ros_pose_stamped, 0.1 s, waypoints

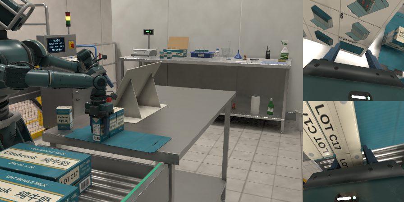R 555 -213 44, 0 0 -100, 95 -31 0, 56. L 488 169 158, 63 -11 -77, -17 -99 0, 78. Base. Camera 945 -1456 471, -13 96 -23, 99 14 0
right_pose: {position: {x: 0.5554, y: -0.2135, z: 0.0444}, orientation: {x: 0.809, y: 0.588, z: 0.000, w: 0.003}}
right_gripper: {position: 0.0559}
left_pose: {position: {x: 0.4877, y: 0.1691, z: 0.1577}, orientation: {x: 0.937, y: -0.081, z: 0.339, w: 0.027}}
left_gripper: {position: 0.0779}
base: {forward: 0.0000, left: 0.0000, turn_left: 0.000}

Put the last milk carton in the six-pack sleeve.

right_pose: {position: {x: 0.5554, y: -0.2135, z: 0.0744}, orientation: {x: 0.811, y: 0.585, z: 0.000, w: 0.001}}
right_gripper: {position: 0.0609}
left_pose: {position: {x: 0.4874, y: 0.1692, z: 0.1573}, orientation: {x: 0.937, y: -0.081, z: 0.339, w: 0.028}}
base: {forward: -0.0002, left: -0.0002, turn_left: 0.000}
